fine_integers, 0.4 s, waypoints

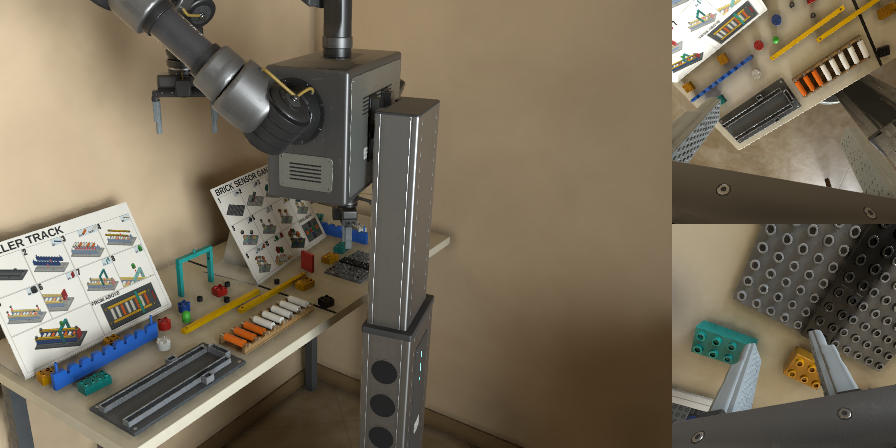R 182 -448 58, 0 -1 -100, -49 87 0, 46. L 371 99 511, 0 0 -100, -87 -49 0, 110. Base. Camera -477 1355 855, 34 -87 -36, -93 -37 2
18243,-44755,5821,7927,-30336,74,4556,37071,9859,51107,27083,-15893,26,11000,0,0,0

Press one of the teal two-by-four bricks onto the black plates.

20226,-47446,5908,15302,-27367,67,4556,37056,9880,51106,27080,-15890,30,11000,0,-2,-5
